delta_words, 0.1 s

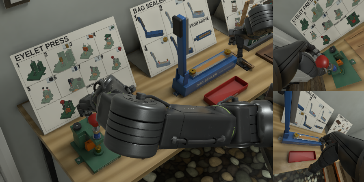R 339 660 910, 0 100 0, -5 0 100, 81, tips 13 -10 103, 18 89 104, 3 89 105, -11 90 102, -24 88 86. L -119 756 691, -1 100 -1, 74 0 -67, 34, tips 12 -14 104, 19 -62 105, 5 -60 105, -8 -36 47, -18 -35 43. Base. Camera 939, 1 68 73, 100 -1 0

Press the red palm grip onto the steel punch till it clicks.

R right 0 tipaway 0 L right 1 near 1 tipaway 0 close 15t503467489i498517495m500515495r500500500l500500500 B500500500
